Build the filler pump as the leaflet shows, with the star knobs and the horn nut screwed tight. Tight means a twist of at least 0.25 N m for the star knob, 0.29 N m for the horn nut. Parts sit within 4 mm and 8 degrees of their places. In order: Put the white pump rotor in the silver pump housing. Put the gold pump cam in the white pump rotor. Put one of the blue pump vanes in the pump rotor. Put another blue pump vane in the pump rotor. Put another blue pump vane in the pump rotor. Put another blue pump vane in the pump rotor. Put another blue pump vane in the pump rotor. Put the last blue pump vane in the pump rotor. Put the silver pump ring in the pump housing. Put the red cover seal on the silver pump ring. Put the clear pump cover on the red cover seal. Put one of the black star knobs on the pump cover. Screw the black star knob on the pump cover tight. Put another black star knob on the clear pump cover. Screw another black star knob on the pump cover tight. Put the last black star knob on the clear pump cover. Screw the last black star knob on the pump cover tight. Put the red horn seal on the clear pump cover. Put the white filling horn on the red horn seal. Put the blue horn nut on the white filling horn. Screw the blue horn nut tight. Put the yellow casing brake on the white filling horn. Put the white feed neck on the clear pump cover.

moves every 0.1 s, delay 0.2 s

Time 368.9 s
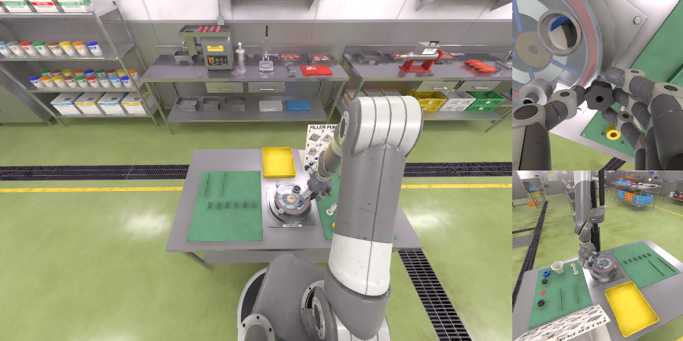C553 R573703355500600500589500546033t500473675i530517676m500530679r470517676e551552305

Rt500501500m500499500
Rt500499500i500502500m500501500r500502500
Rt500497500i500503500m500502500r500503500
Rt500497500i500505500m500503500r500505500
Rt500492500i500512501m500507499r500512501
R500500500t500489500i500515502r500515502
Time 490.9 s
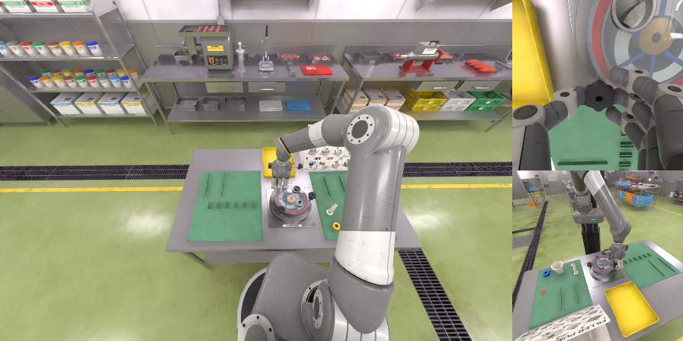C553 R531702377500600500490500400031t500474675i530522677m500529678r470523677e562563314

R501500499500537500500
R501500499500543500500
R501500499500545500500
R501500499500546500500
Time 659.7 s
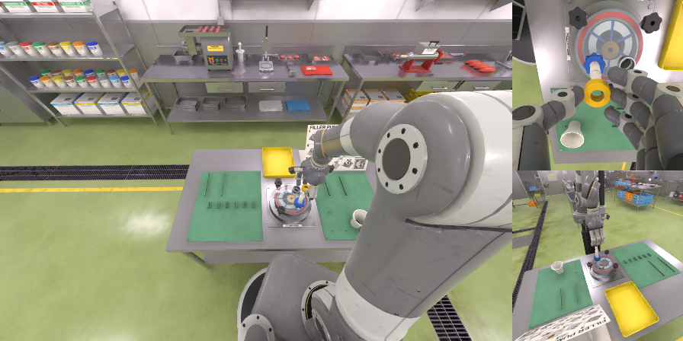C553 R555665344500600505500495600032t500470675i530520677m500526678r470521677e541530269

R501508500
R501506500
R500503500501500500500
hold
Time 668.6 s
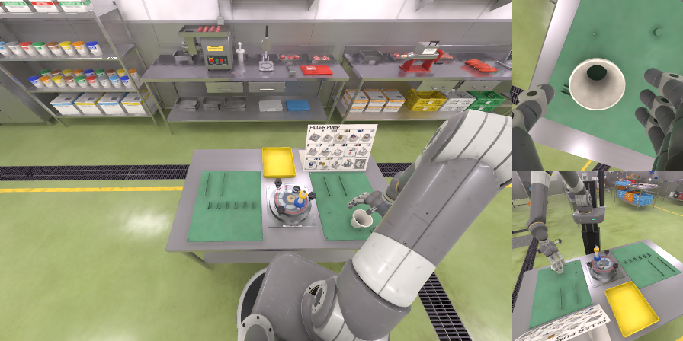C553 R633702326499600501457499591114t500430676i530568678m500568678r470568678e586552293

R501503500t500505500i500495500m500495500r500495500
R501506501
R501510501
R501512500i500499500m500499500
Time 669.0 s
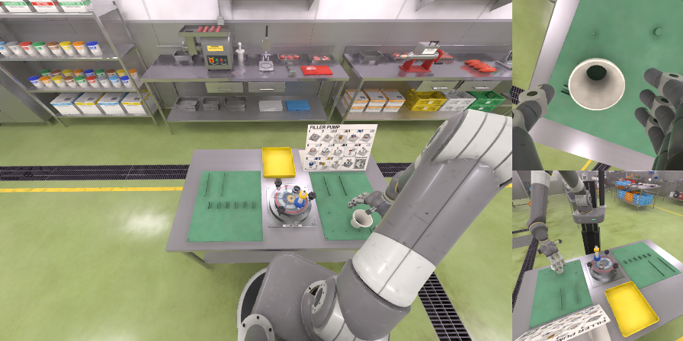C553 R634702327499600501458499591110t500432676i530565678m500566678r470565678e586553294

R500513500i500499500m500499500
R500512500i500498500r500498500
R501511500t500504500i500496500m500496500r500496500
R501508501t500501500i500499500m500499500r500499500
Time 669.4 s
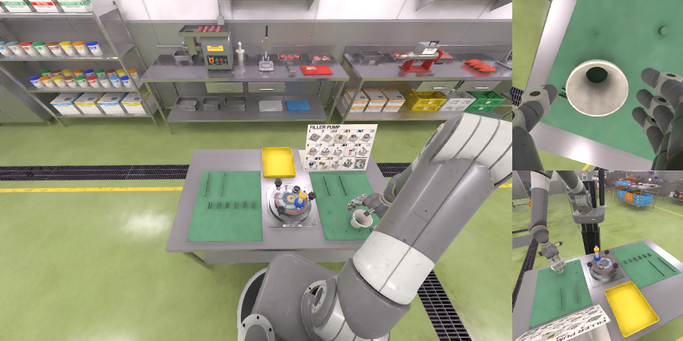C553 R634707327499600501458499591106t500434676i530563678m500564678r470563678e588556296

R500504500i500501500r500501500
hold
hold
Rt500504500i500496500m500496500r500495500
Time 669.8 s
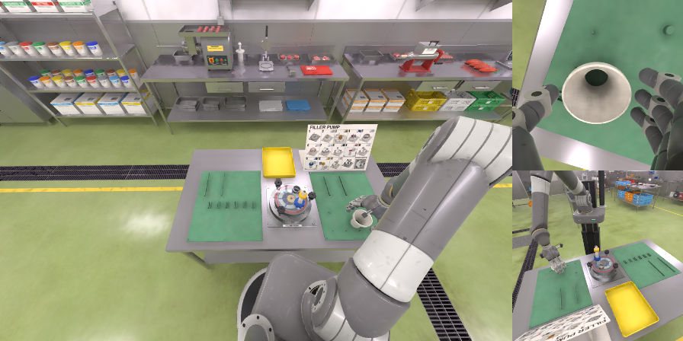C553 R634711327499600501458499591102t500436676i530562678m500562678r470561678e590558297

Rt500512500i500488500m500488500r500488500
Ri500488500m500488500r500488500
Rt500509500i500488500m500488500r500488500
Rt500494500i500488500m500500499r500488500
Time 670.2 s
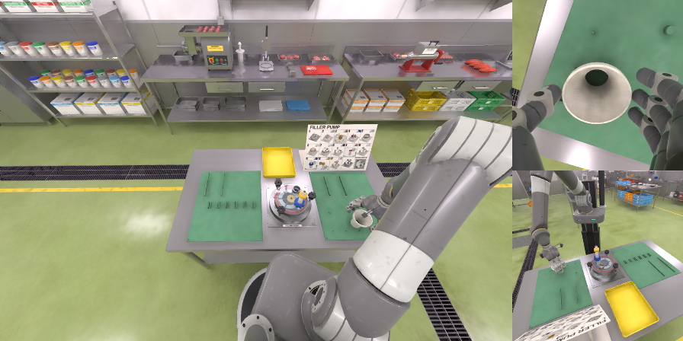C553 R634711327500600501458499591086t500443676i530553678m500553678r470552678e590558297

Rt500496500i500501500m500499500r500501500
Rt500502500i500501500m500497500r500501500
Rt500513500i500497500m500491500r500496500
Rt500514499i500493499m500491499r500493499
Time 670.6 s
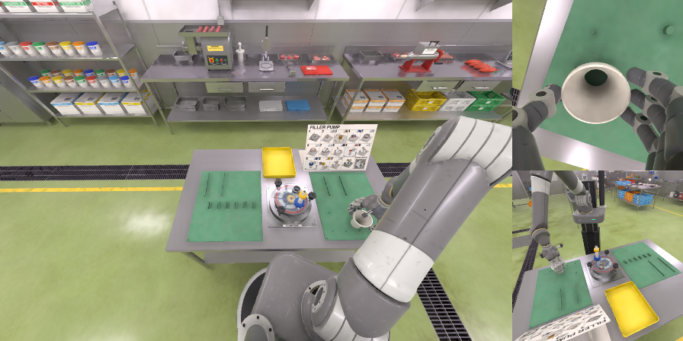C553 R634711327500600501458499591087t500441676i530547678m500552678r470547678e590558297

Ri500493499m500490499
Rt500512499i500495499m500487499r500494499
Ri500496500m500486499
hold
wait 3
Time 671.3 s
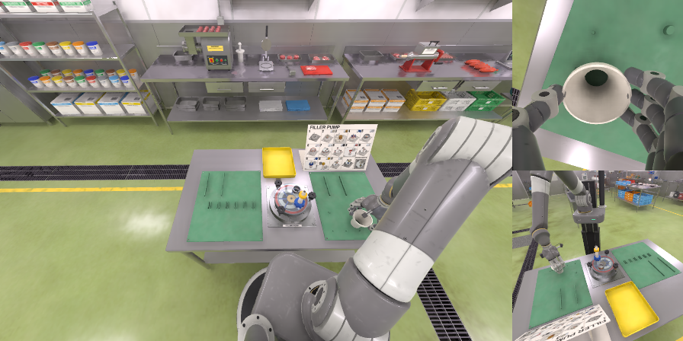C553 R634711327499600501458499591082t500445676i530541678m500551678r470543678e590558297

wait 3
R501498500
R501495500
R500491500
R499490500
R500489501
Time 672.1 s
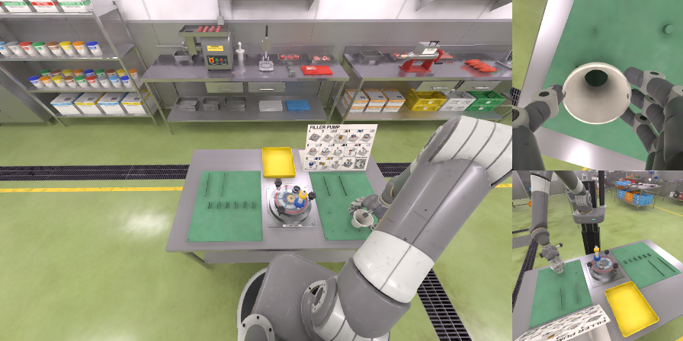C553 R634709327500600501458499591082t500445676i530541678m500551678r470543678e589557296

R501489501
R500491500
R499493500
hold
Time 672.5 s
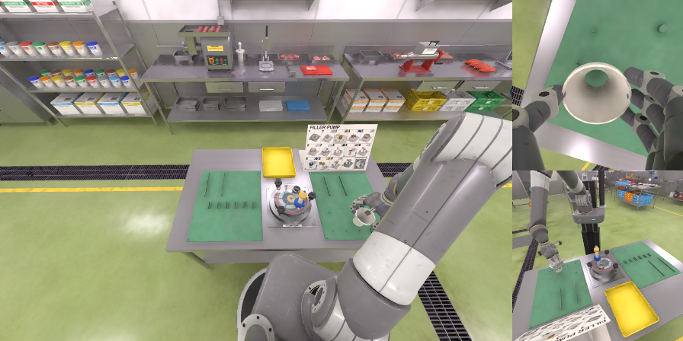C553 R634704327500600501458499591082t500445676i530541678m500551678r470543678e587554294

hold
hold
R497494503500497500500
R493487506500494501500e491493498
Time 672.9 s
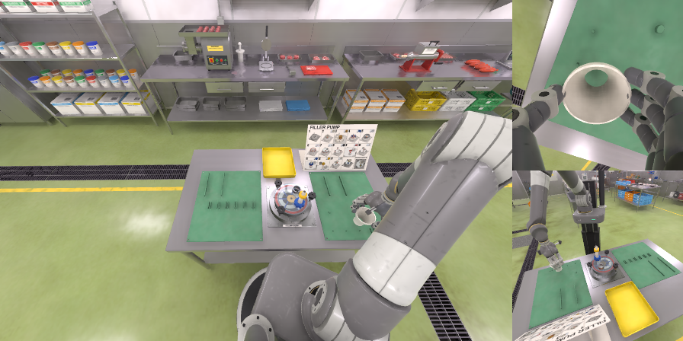C553 R634703327499600501458499591082t500445676i530541678m500551678r470543678e587554294

R489480509500491501500
R487476512500489500500
R485474515500487500500
R482474517499486501500
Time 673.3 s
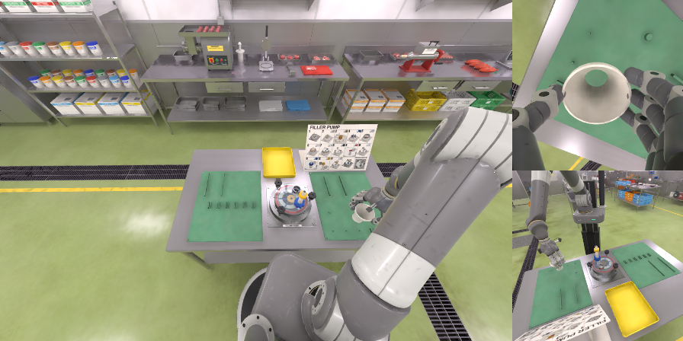C553 R630695331499600501446498584082t500445676i530541678m500551678r470543678e582549292

R480478519499485501500
R477484521500484501500
R475488522500484500500
R474490522500483500500
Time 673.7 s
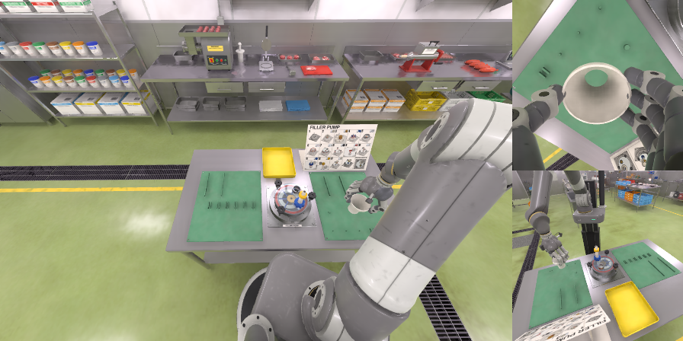C553 R621686339498600501428498570082t500445676i530541678m500551678r470543678e576545289

R474491523500483500500
R474492524500484501500
R474491523500484500500
R474491523500483500500
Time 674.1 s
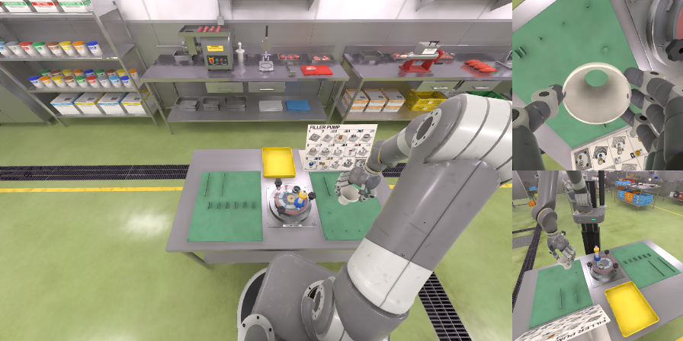C553 R610682350498600500413498549082t500445676i530541678m500551678r470543678e572544291

R474490522500483500500
R474490522500484501500e489501505
R471491519500486501500
R467494515500488500500
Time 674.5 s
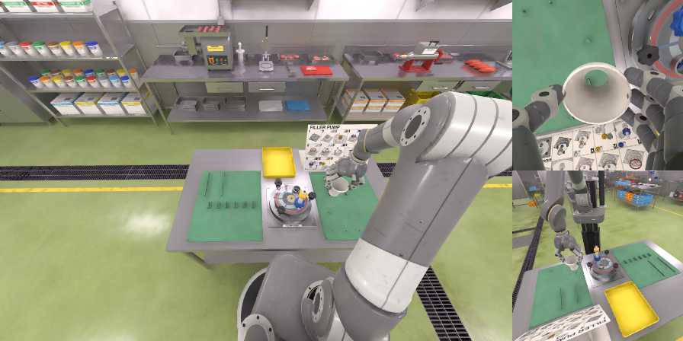C553 R599677360498600499403498525082t500445676i530541678m500551678r470543678e568544292

R465496511500490500500
R464498508500492500500
R461500506500494500500
R460502504500495500500
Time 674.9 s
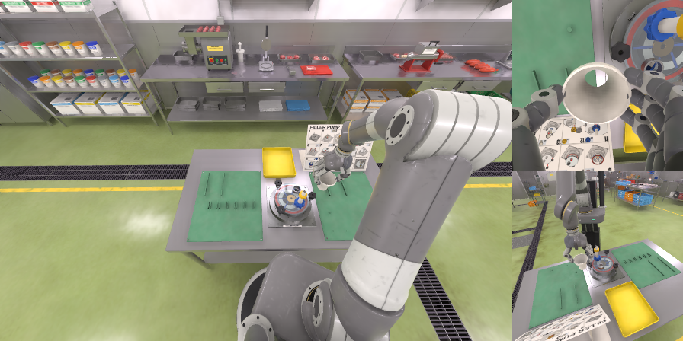C553 R584676366498600498400498509082t500445676i530541678m500551678r470543678e562544293

R462503502500495500500
R464504501501496500500
R467506500500497501500
R471509498500498501500
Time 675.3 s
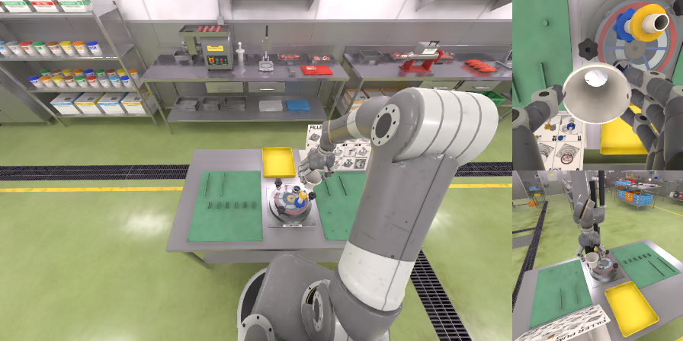C553 R567677367499600499400499502082t500445676i530541678m500551678r470543678e556543294

R478511498
R484510498500499500500
R492505499
R497501499
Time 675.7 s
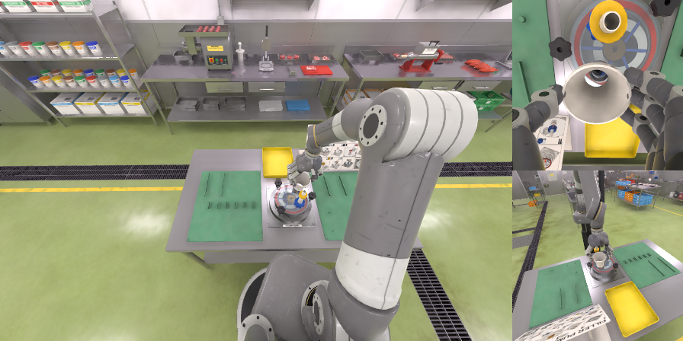C553 R556681367498600499400498500082t500445676i530541678m500551678r470543678e553544296

hold
hold
R501501500
R501502500
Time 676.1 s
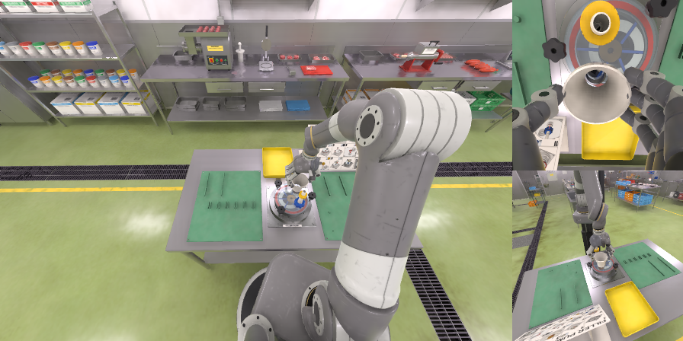C553 R555682367498600499400498500082t500445676i530541678m500551678r470543678e553544296

R501503500
R501503500
R501503500
hold
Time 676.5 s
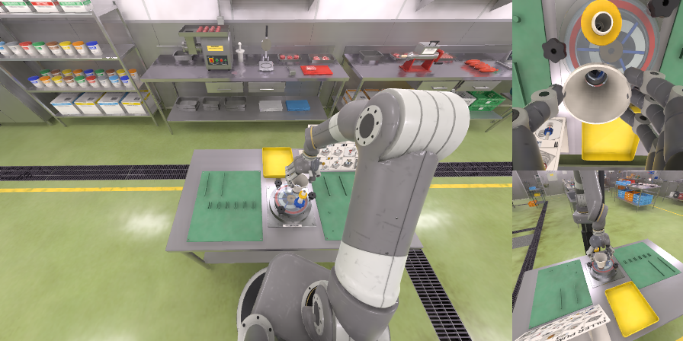C553 R556683367498600498400498500082t500445676i530541678m500551678r470543678e553545297

R500501499
hold
R500500500
hold
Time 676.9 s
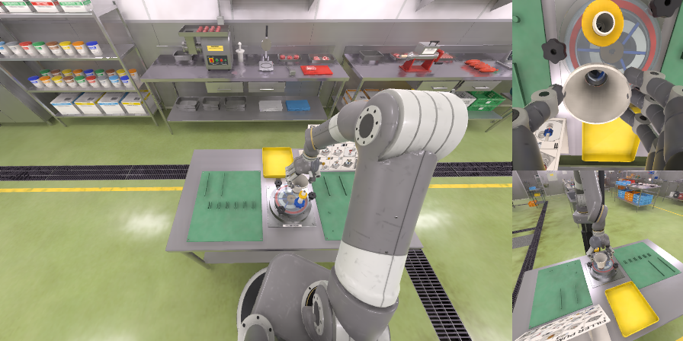C553 R556684366498600499400498500082t500445676i530541678m500551678r470543678e553545297

hold
R500500500
R500501500
R500502500
R500503499
R500503499
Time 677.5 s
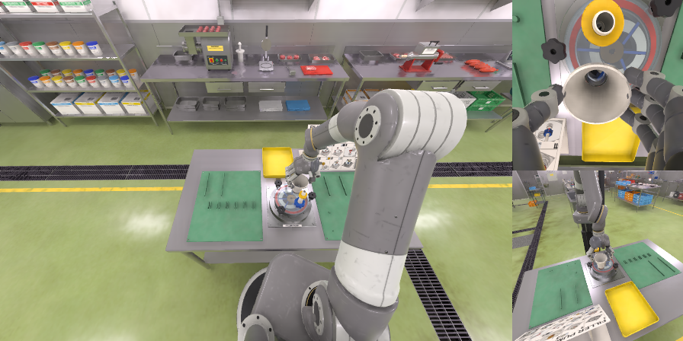C553 R556684367498600499400498500082t500445676i530541678m500551678r470543678e553545297

R500502500
R500501500
hold
hold
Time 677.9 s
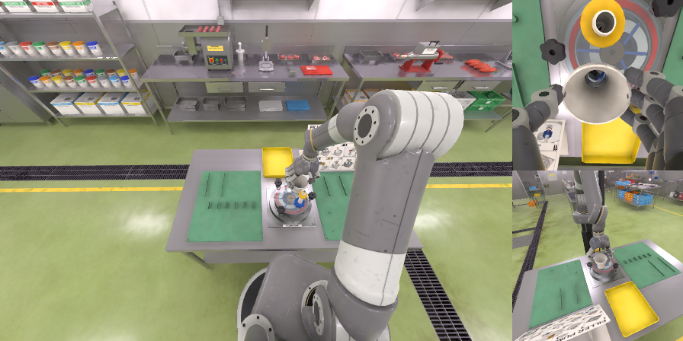C553 R556685366498600498400498500082t500445676i530541678m500551678r470543678e553546298

R501500500
R501502500
R500504500
R500505500
R500505500
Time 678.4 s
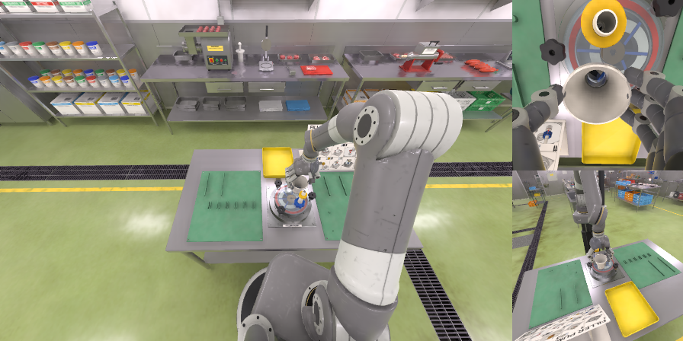C553 R556686366498600498400498500082t500445676i530541678m500551678r470543678e553546299

R500506500
R500506500
R500505500
R500505500
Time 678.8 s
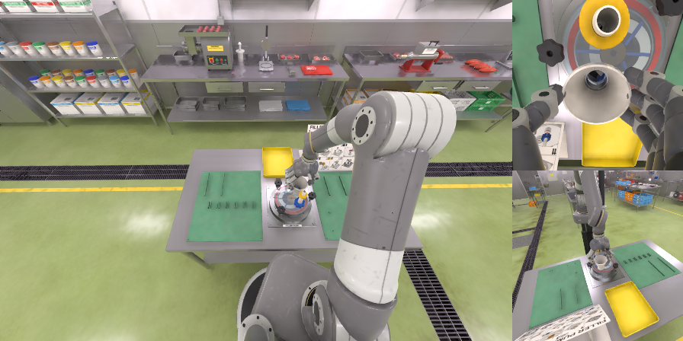C553 R556689367498600499400498500082t500445676i530541678m500551678r470543678e554547300

R501505500
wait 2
R501503500t500506500i500499500m500493500r500498500
R501502500t500500501i500499500m500499500r500499500
Rt500499500i500502500m500501500r500501500
Rt500497500i500503500m500503500r500503500
Rt500497500i500504500m500504500r500504500
Rt500492500i500512500m500508500r500513500
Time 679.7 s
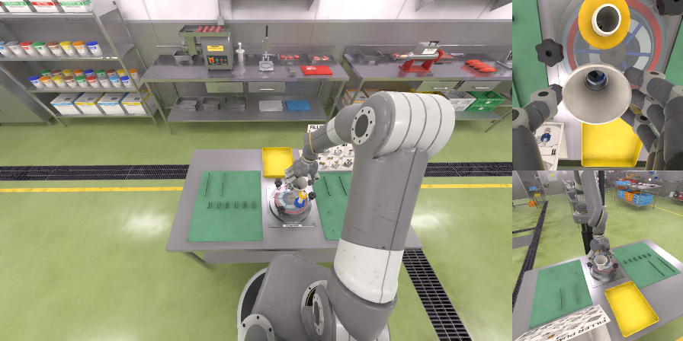C553 R556689367498600499400498500086t500443676i530542678m500552678r470544678e554548300

R500499499t500485500i500523500m500515500r500521500
Rt500484500i500524500m500515500r500521500
Rt500491500i500516500m500509500
Rr500506500
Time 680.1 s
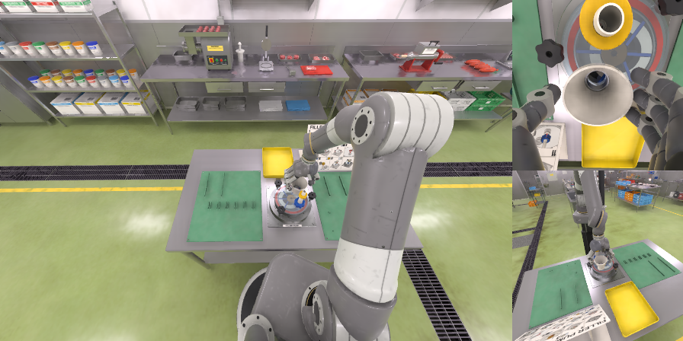C553 R556689366498600499400498500108t500433676i530560678m500564678r470561678e554547300

Rm500501500
hold
hold
hold
